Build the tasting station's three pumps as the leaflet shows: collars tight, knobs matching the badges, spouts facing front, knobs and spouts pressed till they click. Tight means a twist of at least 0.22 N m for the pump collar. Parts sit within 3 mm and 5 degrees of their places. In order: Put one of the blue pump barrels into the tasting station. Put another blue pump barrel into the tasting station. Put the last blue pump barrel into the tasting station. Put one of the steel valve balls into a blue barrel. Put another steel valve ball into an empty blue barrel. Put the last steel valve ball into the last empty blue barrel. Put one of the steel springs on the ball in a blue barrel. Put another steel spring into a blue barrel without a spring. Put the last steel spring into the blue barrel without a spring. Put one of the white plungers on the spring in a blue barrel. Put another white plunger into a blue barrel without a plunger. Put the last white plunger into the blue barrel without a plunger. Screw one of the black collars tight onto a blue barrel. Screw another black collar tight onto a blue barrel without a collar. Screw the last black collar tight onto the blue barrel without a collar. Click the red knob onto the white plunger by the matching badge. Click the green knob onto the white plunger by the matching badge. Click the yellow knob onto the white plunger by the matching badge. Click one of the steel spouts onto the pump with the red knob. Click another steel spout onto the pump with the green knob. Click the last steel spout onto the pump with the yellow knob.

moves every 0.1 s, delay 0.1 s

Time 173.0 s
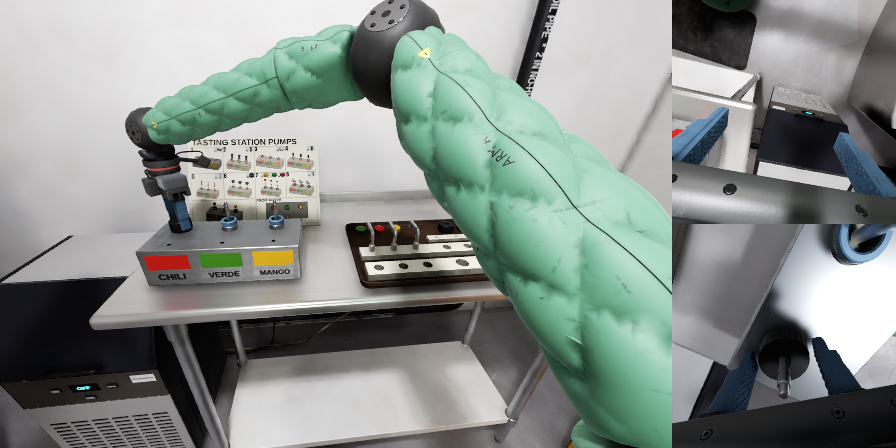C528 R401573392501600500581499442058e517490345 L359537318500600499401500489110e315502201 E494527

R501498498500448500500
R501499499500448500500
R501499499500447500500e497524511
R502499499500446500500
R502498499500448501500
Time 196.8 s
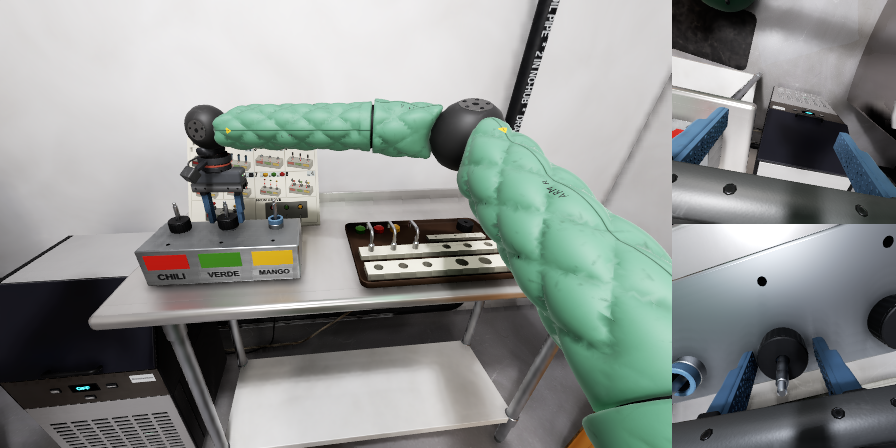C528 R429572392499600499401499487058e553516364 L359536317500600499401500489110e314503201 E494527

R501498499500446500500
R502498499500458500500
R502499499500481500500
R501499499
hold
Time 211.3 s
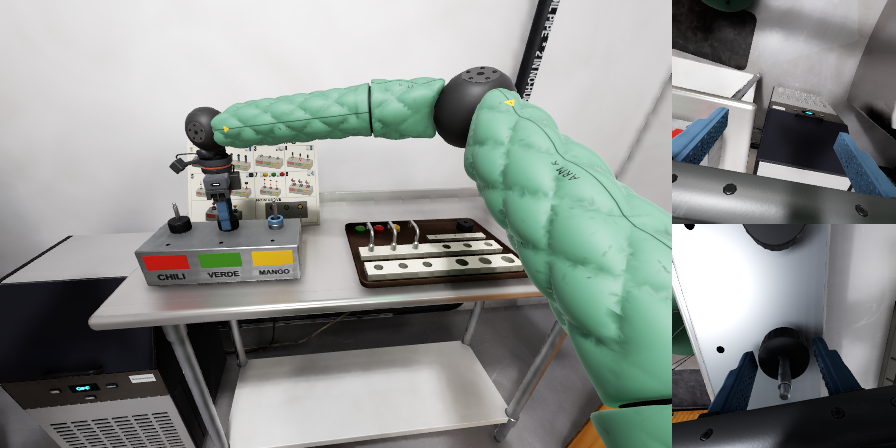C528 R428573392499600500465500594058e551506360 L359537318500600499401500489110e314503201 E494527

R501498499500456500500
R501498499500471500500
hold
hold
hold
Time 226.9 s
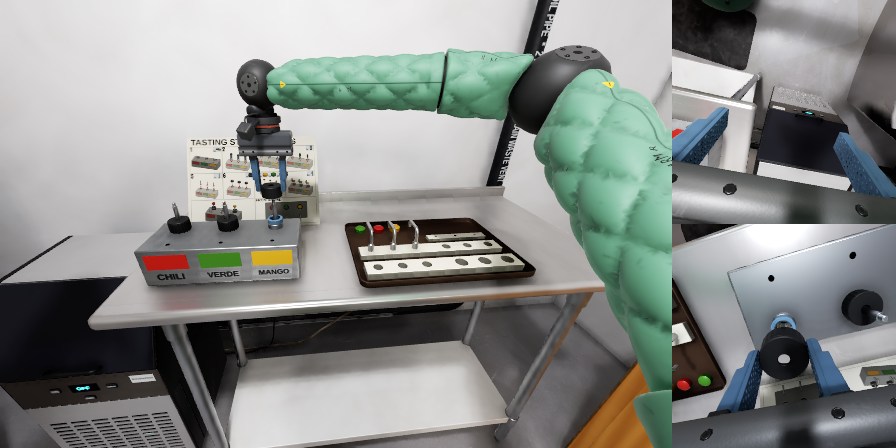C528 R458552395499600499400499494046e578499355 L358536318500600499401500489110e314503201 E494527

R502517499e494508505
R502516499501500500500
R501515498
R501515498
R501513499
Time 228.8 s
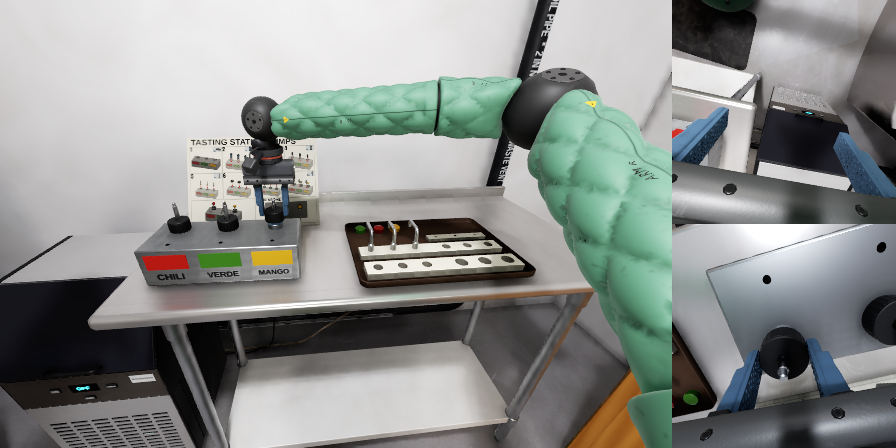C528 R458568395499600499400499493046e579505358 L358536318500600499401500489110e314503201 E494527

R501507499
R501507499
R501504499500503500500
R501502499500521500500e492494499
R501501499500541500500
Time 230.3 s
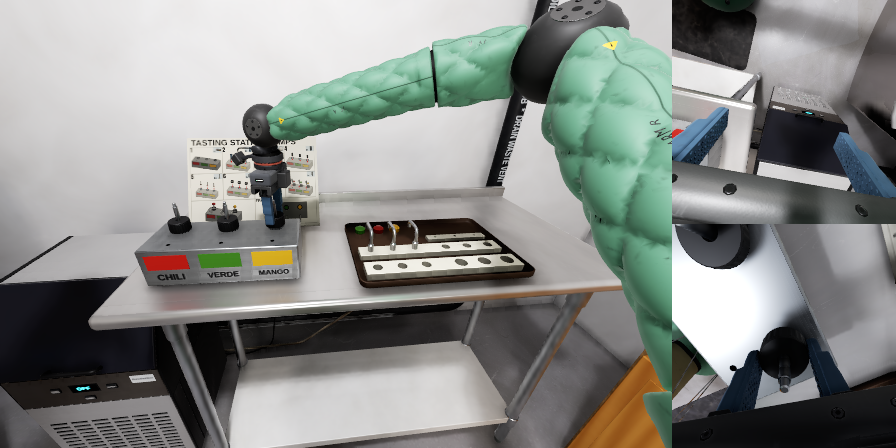C528 R456571396499600501526500597046e572487350 L358537318500600499401500489110e314503201 E494527

R502501499500552499500
R502501499500551499500e478481489
R501501499500551500500
R501501499500552500500
R502501499500551500500e474482486
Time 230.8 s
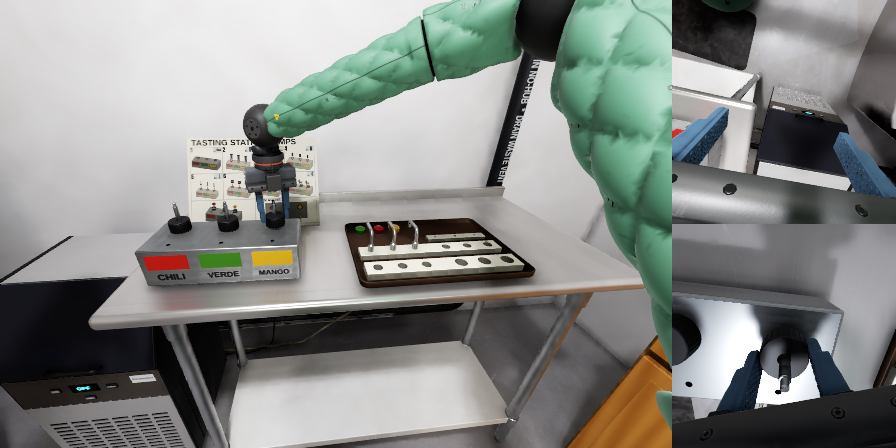C528 R456571397500600501595500533046e564474342 L358537318500600499401500489110e314503201 E494527

R502501499500551500500
R501501499500552500500
R501501499500551499500e468484484
R501501499500550499500
R501501499500550500500
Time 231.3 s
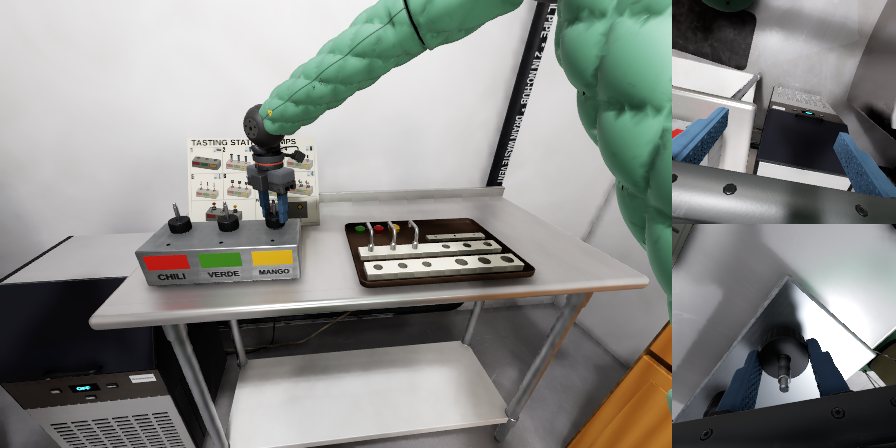C528 R457571397501600500579500439046e553462331 L358536318500600499401500489110e314503202 E494527

R501501499500550499500e462487481
R501501499500547499500
R501501499500530499500
hold
R502500499500501500500
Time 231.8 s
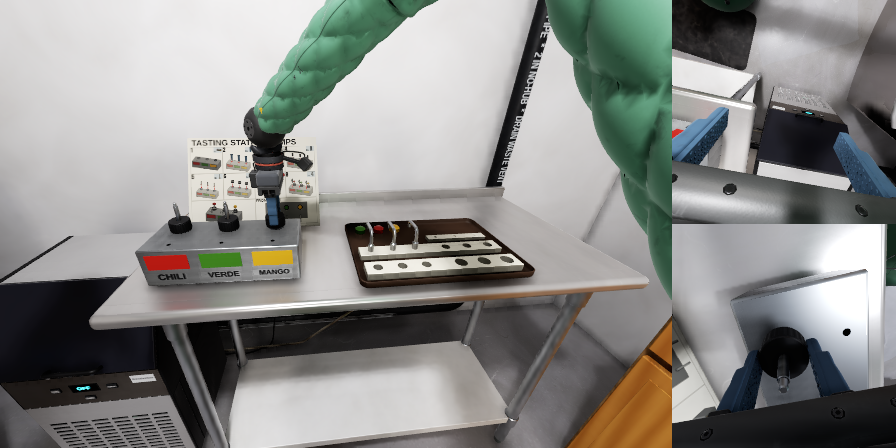C528 R458571397501600499508499400046e539454320 L358537318500600499401500489110e314503202 E494527

hold
R501500499500500500515
R501500499500500500512
hold
hold
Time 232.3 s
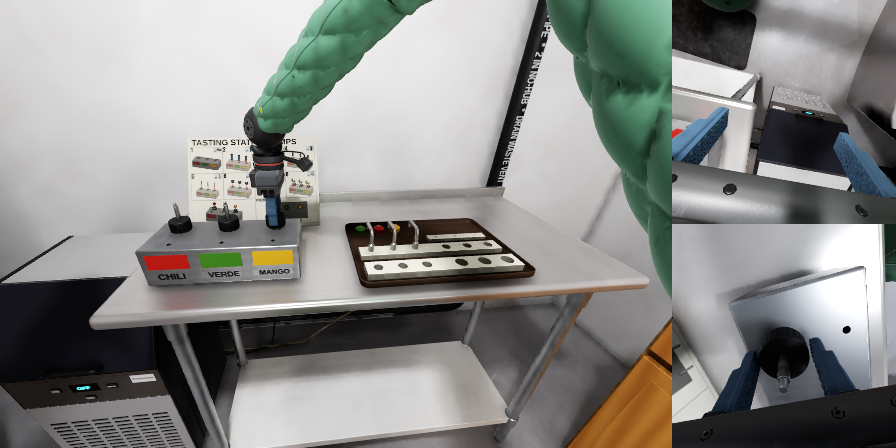C528 R458572397501600499506499400061e538453320 L359537318500600499401500489110e314503201 E494527

R501499498500495500500
R501498498500476500500
R501498499500457500500
R502499499500448501500e544537545
R502500499500448500500e556554556
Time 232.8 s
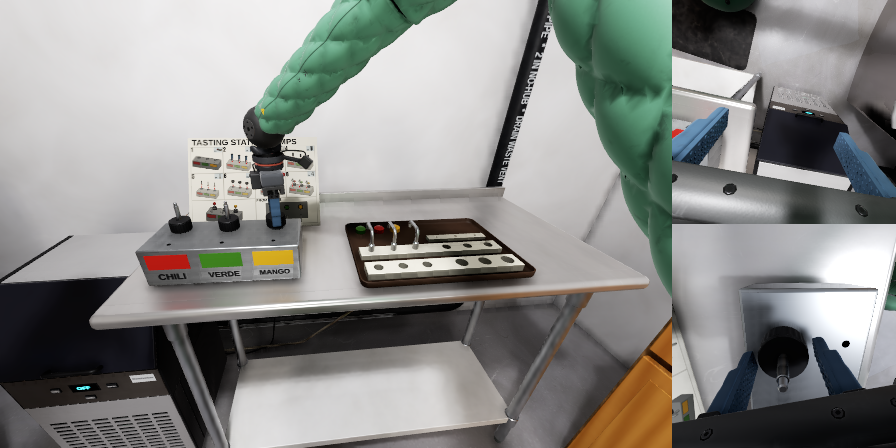C528 R458572397501600500541499409058e545457325 L359537318500600499401500489110e315503202 E494527

R503499501500449500500e542552547
R501499500500448501500
R499498498500446500500
R500498497500446500500e509528519
R501499498500447500500
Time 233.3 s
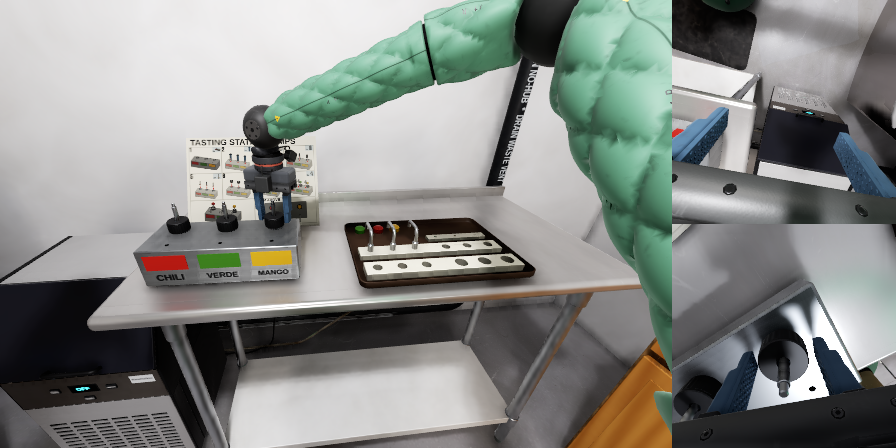C528 R456572397501600501599499487058e567478344 L358537317500600499401500489110e313503200 E494527

R502500499500447500500
R502499500500446500500e506528517
R502499499500446501500
R501499498500446500500e503526514
R500499498500446500500
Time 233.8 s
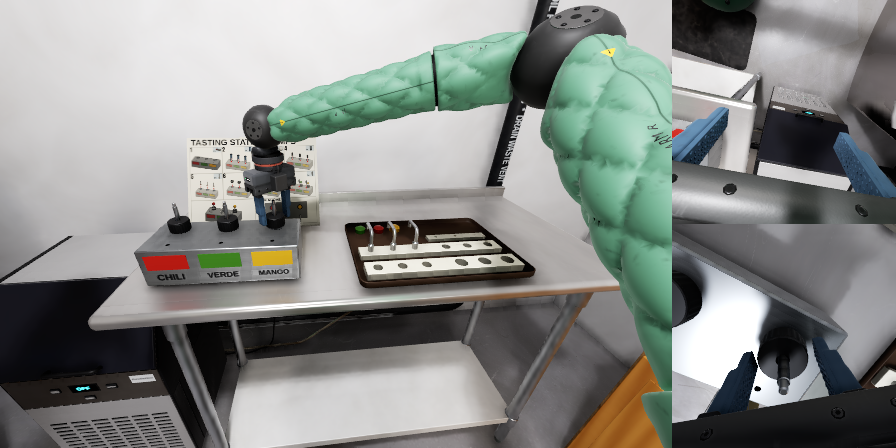C528 R456572396500600501562499579058e574491352 L358537318500600499401500489110e314503201 E494527

R500498499499446500500e500524512
R501499500500446500500
R501499499500447500500
R502499498500447500500e499521510
R502499499500446500500
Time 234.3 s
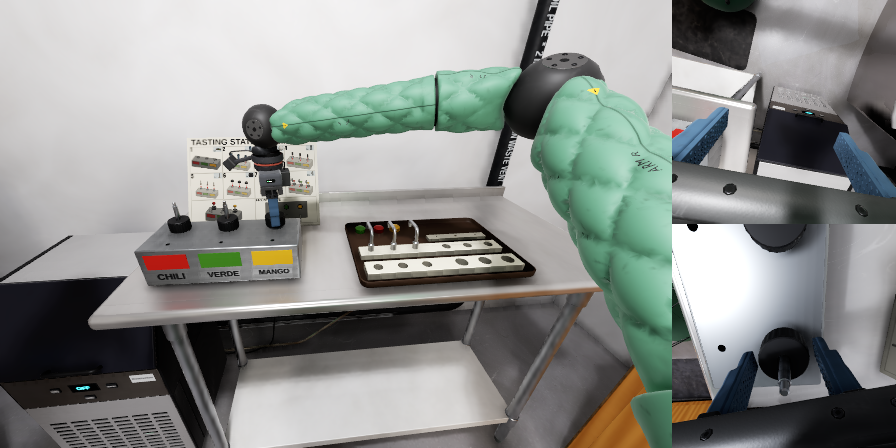C528 R457572395499600500464499593058e578502357 L358536318500600499401500489110e314503201 E494527

R501499499500445500500
R501499499500446500500e497519508
R501499499500446500500
R501498499500446500500
R501499499500447500500e496518507
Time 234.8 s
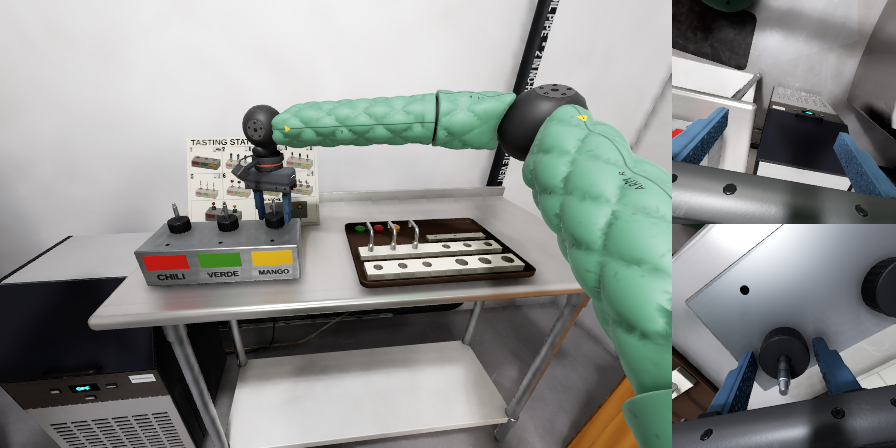C528 R458572395499600500401499515058e579512360 L358536318500600499401500489110e314503201 E494527

R501498499500446500500
R501499498500449500500
R501499499500466500500
R501499499500488500500
R501498499500498500500
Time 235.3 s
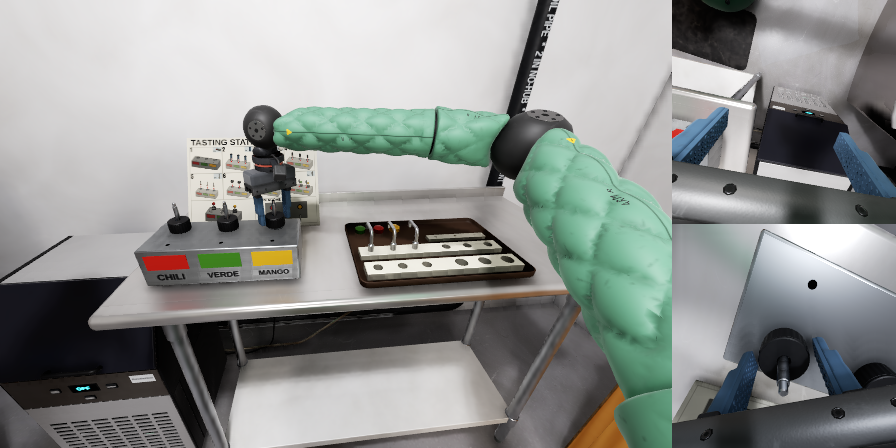C528 R458572395500600499427499432058e580520363 L358537318500600499401500489110e314503201 E494527

hold
R501498499500500500485
hold
R501499499
hold
R501499499500503500500
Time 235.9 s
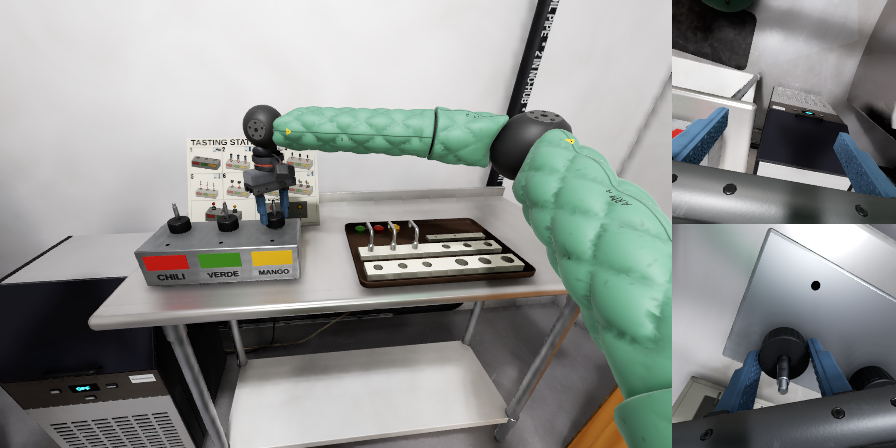C528 R458572395500600499428499431047e580520363 L358537318500600499401500489110e314503201 E494527

R501499499500521500500e494494499
R501499499500542500495
R501499499500552500500
R501499499500554500500e493488497
R501499499500553500500
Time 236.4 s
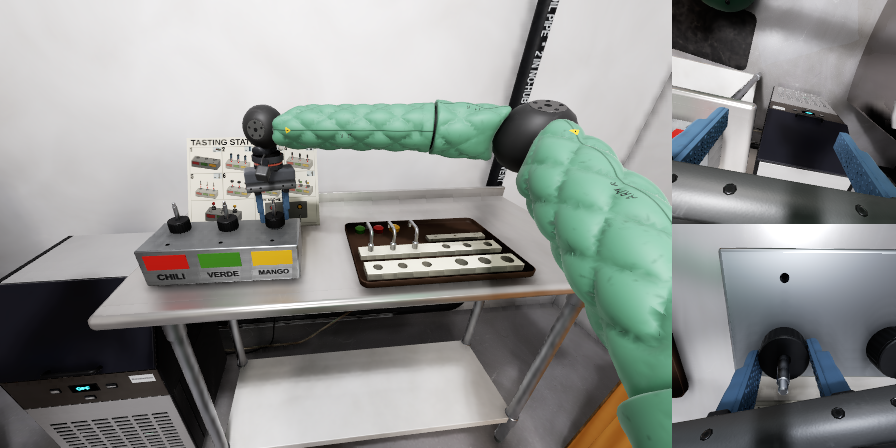C528 R458572395499600499402499478047e579515362 L358536318500600499401500489110e314503201 E494527

R501499499500555500500
R501499499500554500500e492486496
R501499499500554500500
R501499499500555500500
R501499499500554500500e490484495
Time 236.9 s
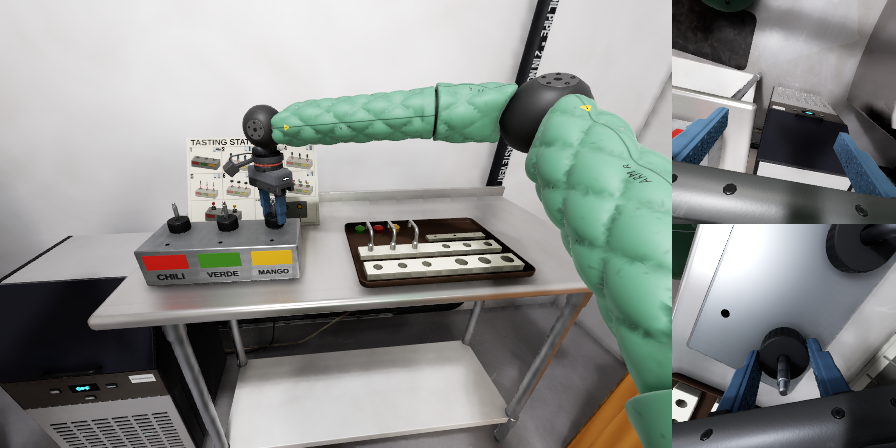C528 R457572395499600500439499580047e578505358 L358536318500600499401500489110e314503201 E494527

R501499499500553499500
R501499499500554499500
R501499499500554500500e488484494
R501499499500554500500
R501499499500554500500
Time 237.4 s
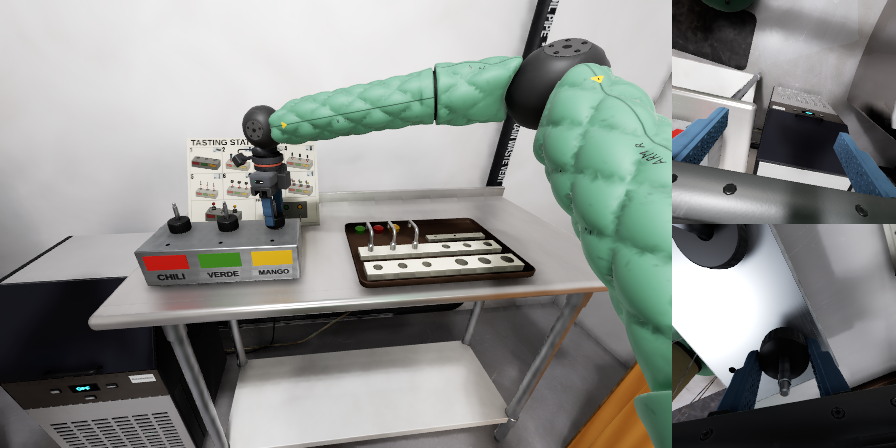C528 R456572395499600501527500596047e575496354 L358537318500600499401500489110e314503201 E494527

R501499499500553500500e485482492
R501499499500554500500
R501499499500554500500
R501499499500553500500e481481489
R501499499500554500500
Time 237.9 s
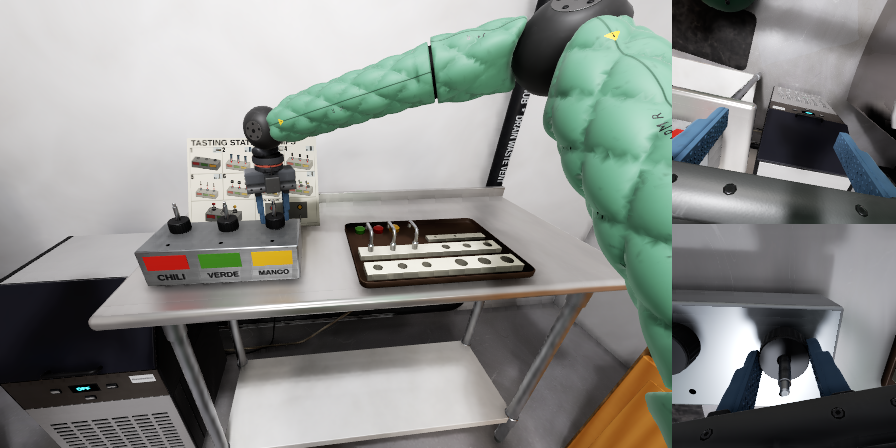C528 R456572397500600501597500525047e570484348 L358537318500600499401500489110e314503201 E494527

R501499499500553499500
R501499499500554499500
R501499499500553499500e473479485
R501499499500554499500
R501499499500555499500
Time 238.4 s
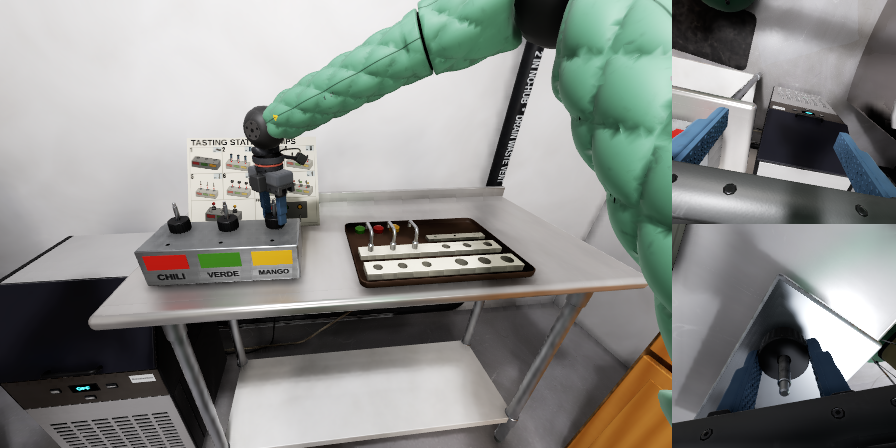C528 R457572397501600500563499423047e559468337 L358536318500600499401500489110e314503201 E494527

R501499499500553499500
R501498499500534500500
R501498499500511500500
hold
hold
